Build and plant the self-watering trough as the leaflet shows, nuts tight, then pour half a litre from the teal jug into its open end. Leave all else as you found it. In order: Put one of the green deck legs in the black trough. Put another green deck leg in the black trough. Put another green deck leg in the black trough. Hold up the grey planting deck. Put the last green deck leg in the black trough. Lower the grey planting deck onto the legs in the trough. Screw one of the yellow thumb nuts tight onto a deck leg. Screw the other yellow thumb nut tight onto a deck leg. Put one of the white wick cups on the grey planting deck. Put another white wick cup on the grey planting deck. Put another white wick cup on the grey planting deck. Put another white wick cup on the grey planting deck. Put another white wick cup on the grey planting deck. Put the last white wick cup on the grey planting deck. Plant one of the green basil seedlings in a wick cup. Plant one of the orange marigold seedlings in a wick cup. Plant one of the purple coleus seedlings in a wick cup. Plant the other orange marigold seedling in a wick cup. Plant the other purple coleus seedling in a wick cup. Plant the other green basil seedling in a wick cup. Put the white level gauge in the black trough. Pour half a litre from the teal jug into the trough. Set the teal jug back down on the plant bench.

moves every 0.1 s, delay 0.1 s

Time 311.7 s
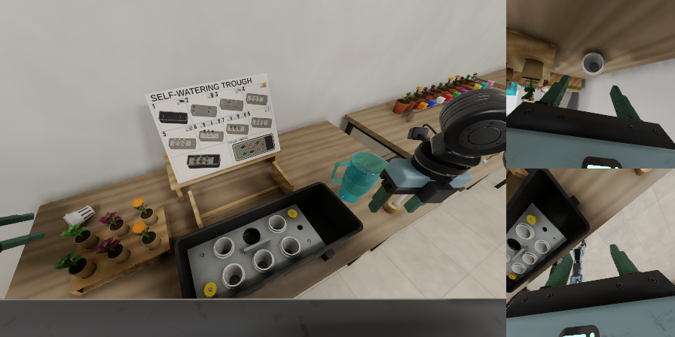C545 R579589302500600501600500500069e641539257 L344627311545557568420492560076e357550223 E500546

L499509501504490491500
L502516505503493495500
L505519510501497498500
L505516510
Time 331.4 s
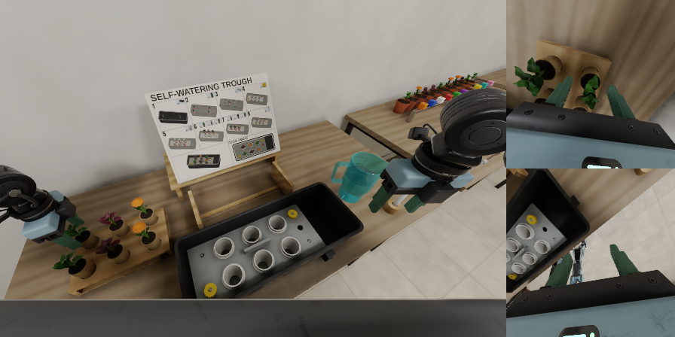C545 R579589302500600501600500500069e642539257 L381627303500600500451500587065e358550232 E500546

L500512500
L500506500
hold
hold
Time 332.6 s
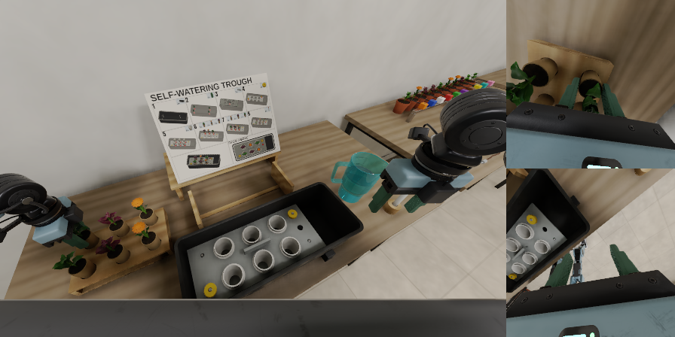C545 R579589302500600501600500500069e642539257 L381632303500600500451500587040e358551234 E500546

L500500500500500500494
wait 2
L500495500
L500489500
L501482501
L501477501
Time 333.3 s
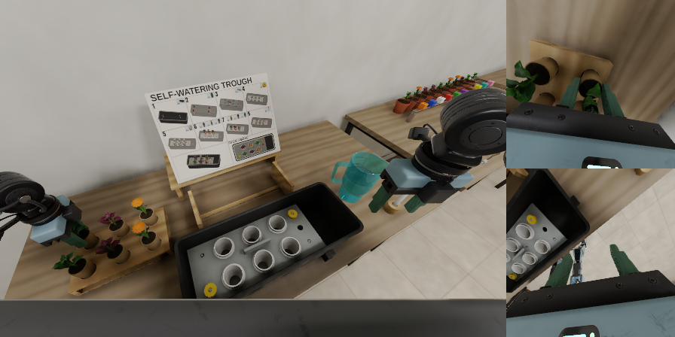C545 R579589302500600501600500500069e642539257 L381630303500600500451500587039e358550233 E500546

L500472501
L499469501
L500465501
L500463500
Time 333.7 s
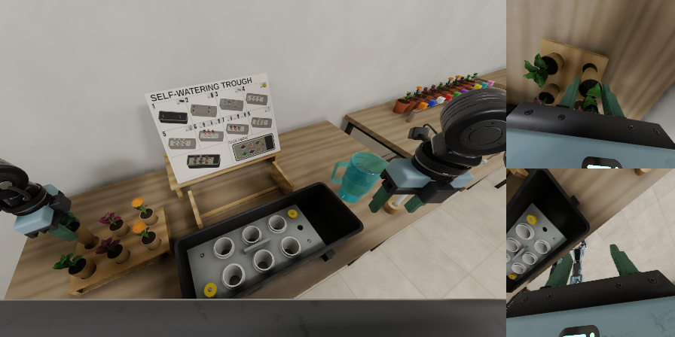C545 R579589302500600501600500500069e642539257 L381618303500600500451500587039e357549231 E500546

L499465499
L500468499
L501471499
L500474500
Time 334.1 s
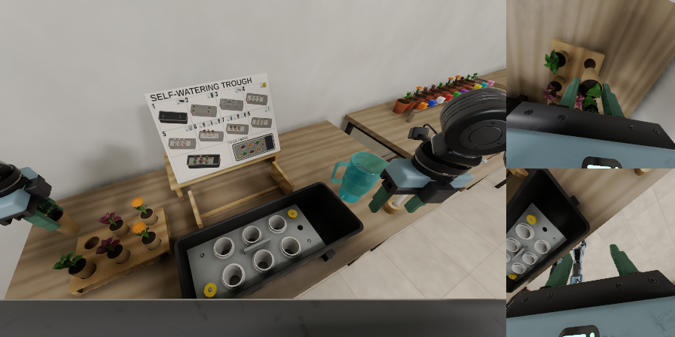C545 R579589302500600501600500500069e642539257 L381603303500600500451500587039e357547230 E500546

L500478500
L501481500
L501485500
L501487500
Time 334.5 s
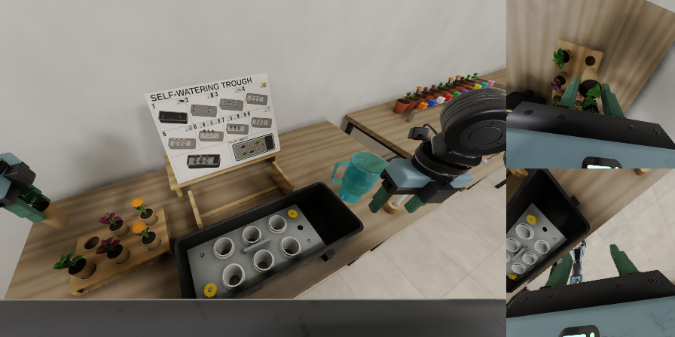C545 R579589302500600501600500500069e642539257 L381594303500600500451500587039e357546230 E500546

L500493500
hold
hold
hold
hold
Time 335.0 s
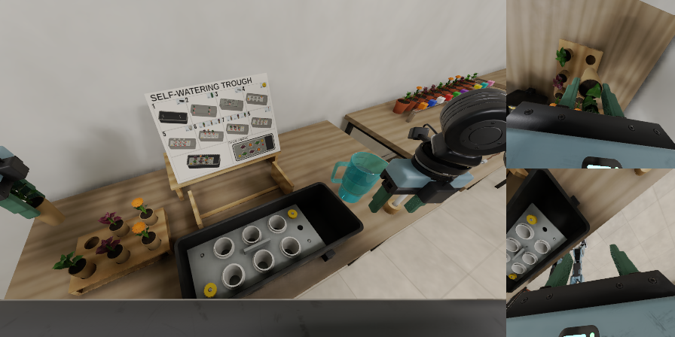C545 R579589302500600501600500500069e642539257 L381590303500600500451500587039e357545230 E500546

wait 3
L511499502
L522499504
L531499505
L537498506
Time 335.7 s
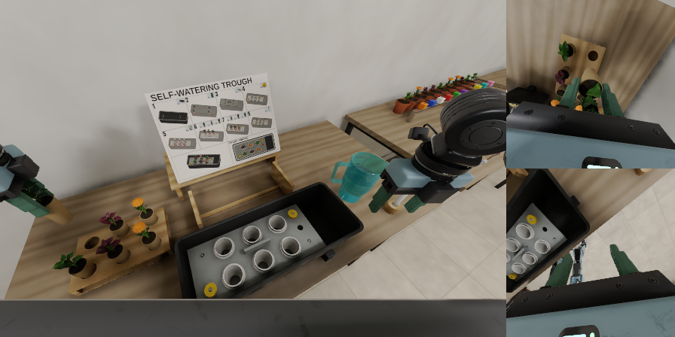C545 R579589302500600501600500500069e642539257 L387590304500600500451500587039e358546233 E500546

L544498508e506499528
L549499509
L551499508
L552500507
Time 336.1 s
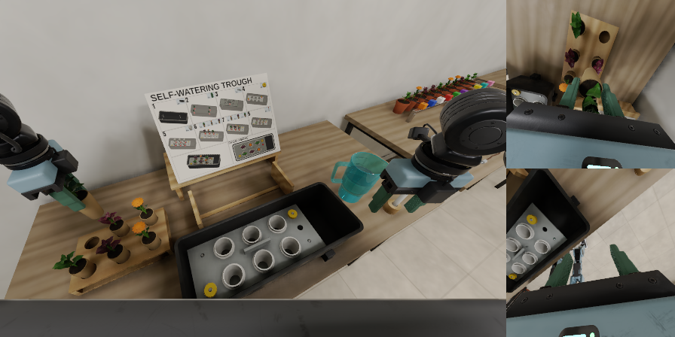C545 R579589302500600501600500500069e642539257 L407589308500600500451500587039e360546244 E500546

L553499507
L553498506e521497541
L553498506
L552498507
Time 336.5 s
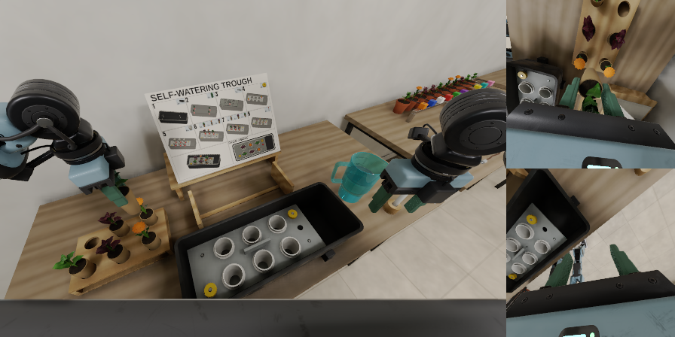C545 R579589302500600501600500500069e642539257 L429589310500600500451500587039e368546262 E500546

L551500507
L550501506500501500500
L550502504e534498534
L550503503500501500500
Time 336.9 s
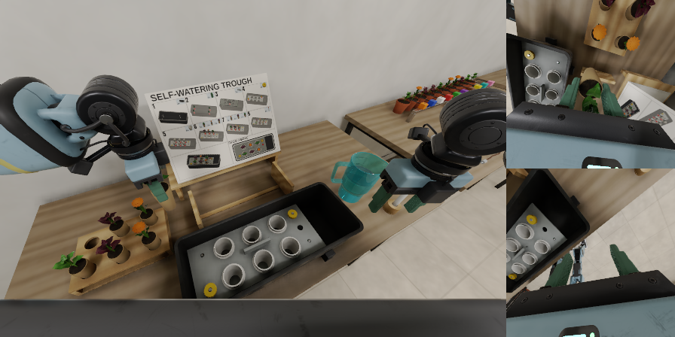C545 R579589302500600501600500500069e642539257 L451589313500600500452500588039e380546279 E500546

L550503502
L551505500500502499500
L552504501
L553502502500502500500
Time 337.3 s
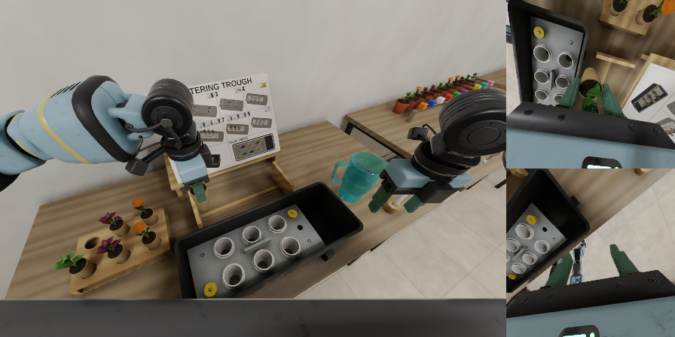C545 R579589302500600500600500500069e641539257 L473591314500600499453500589039e397546292 E500546

L553502502e548496520
L553503502501501499500
L551505502501502499500
L550506502
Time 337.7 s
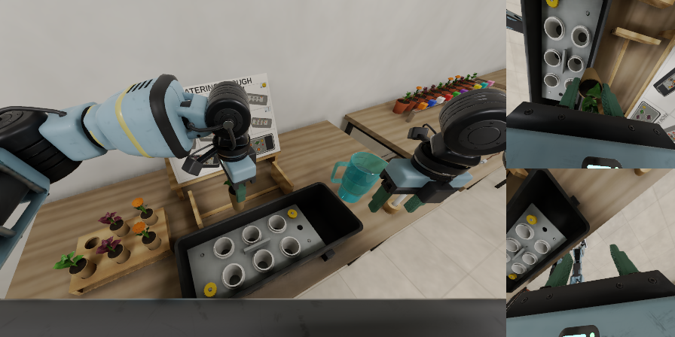C545 R579589302500600501600500500069e641539257 L496592315500600500455500589039e418545301 E500546

L549506501
L546507500500501500500
L537515500
L526523501501501499500
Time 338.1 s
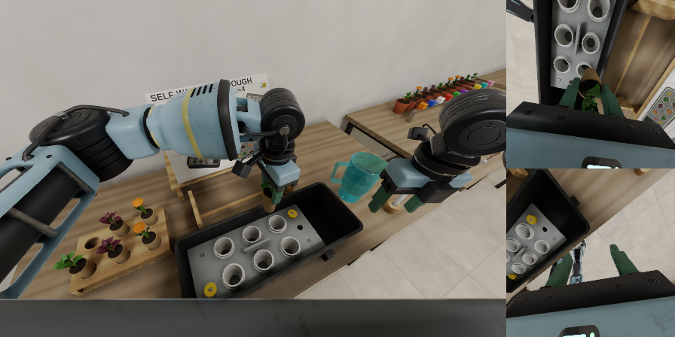C545 R579589302500600501600500500069e641539257 L516596315499600499457500590039e438546304 E500546

L513527501501501499500
L503526500
L500521500
L500516500
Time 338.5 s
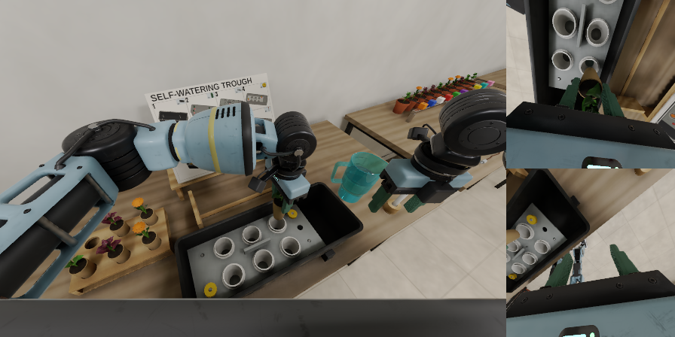C545 R579589302500600501600500500069e642539257 L521607315500600500458500591039e445552304 E500546

L500508500
hold
hold
hold
L500500500
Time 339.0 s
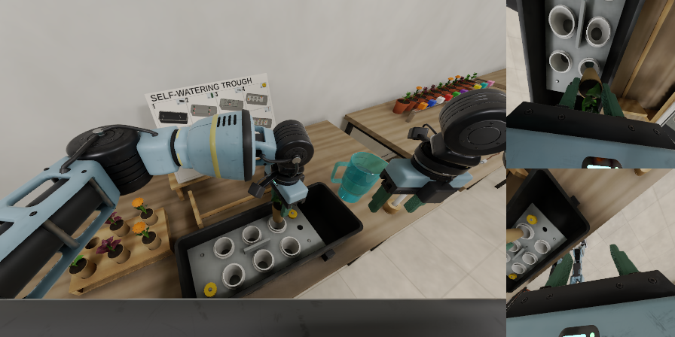C545 R579589302500600501600500500069e641539257 L521610316500600500458500591039e445554304 E500546

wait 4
L500510498
L501520497
L501526497
L501527498
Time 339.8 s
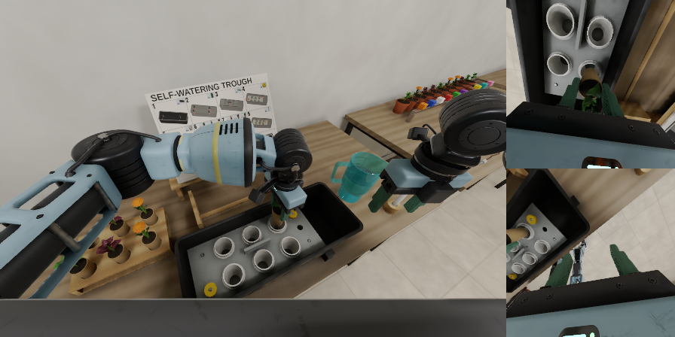C545 R579589302500600501600500500069e641539257 L521615315500600500458500591039e445556303 E500546

L500527499
L500524499
L500518500
L500513500
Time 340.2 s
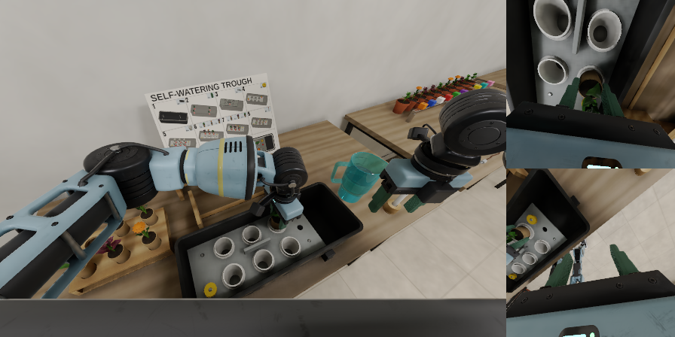C545 R579589302500600501600500500069e642539257 L521626314500600500458500591039e446562303 E500546

L500506500
L500502500
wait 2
L500500500500500500514
L500500500500500500510
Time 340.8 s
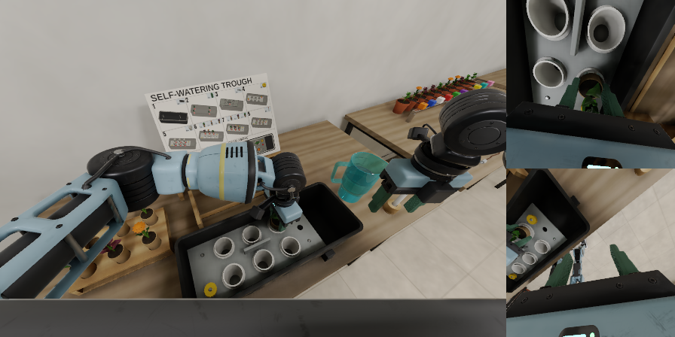C545 R579589302500600501600500500069e641539257 L521629314500600500458500591039e446564302 E500546

hold
hold
hold
hold
L500490500
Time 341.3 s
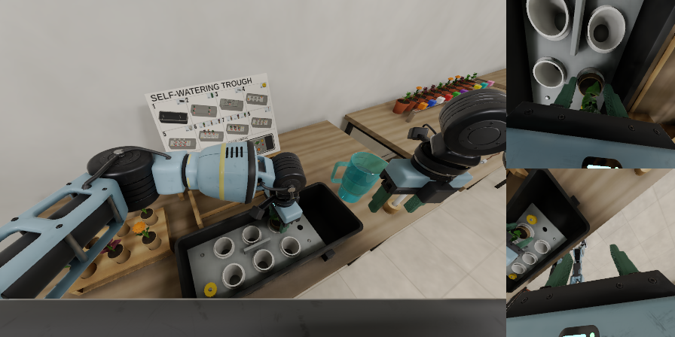C545 R579589302500600501600500500069e641539257 L521629314500600500458500591049e446564302 E500546

L501480499
L501470500
L500465500
L498458501
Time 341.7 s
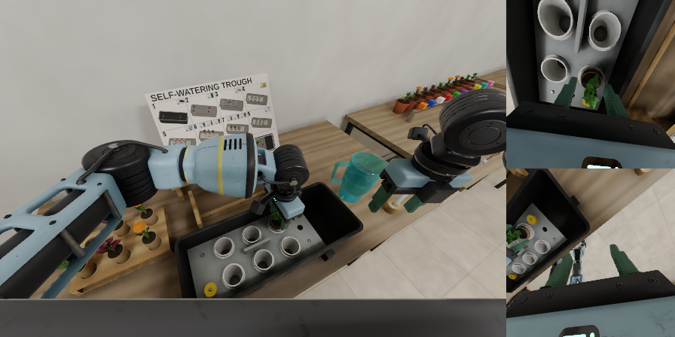C545 R579589302500600501600500500069e641539257 L522621314500600500458500591049e446560303 E500546

L495454502500500500504
L480462503
L464475503499499501500
L452489504
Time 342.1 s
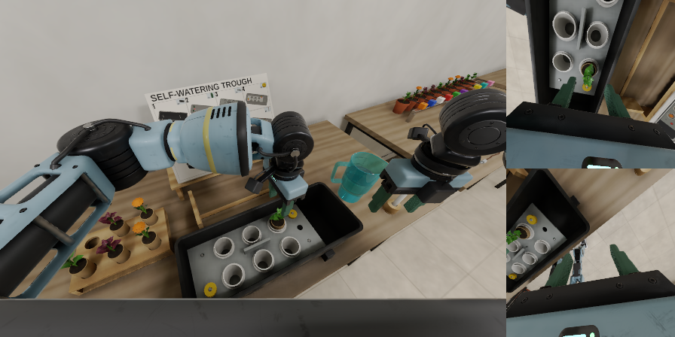C545 R579589302500600501600500500069e641539257 L518603315500600501458499591053e441551304 E500546

L449497505500499500500
L447500504500499500500
L447500504
L447500504499499500500
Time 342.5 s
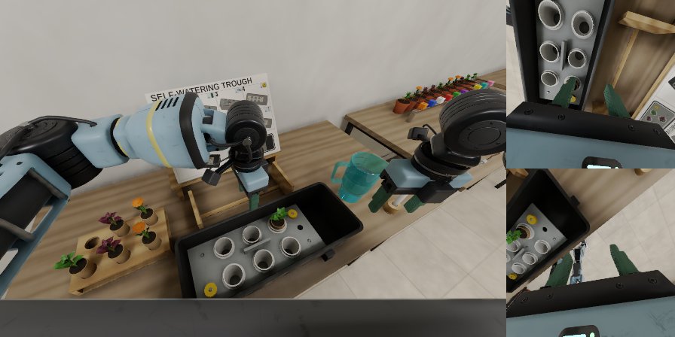C545 R579589302500600501600500500069e642539257 L497600317500600501456500590053e421550302 E500546

L447500504499499500505
L448499503500499501500
L448499503500499501500e458496478
L448499503
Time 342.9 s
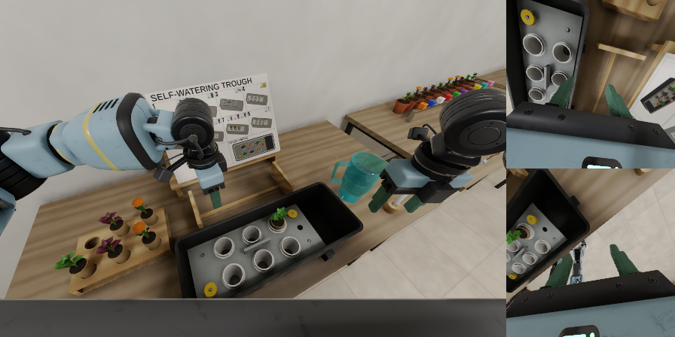C545 R579589302500600501600500500069e642539257 L474600318500600500455500589058e401550294 E500546

L448500504500499500500
L448499504500498500500
L447500503
L447499502
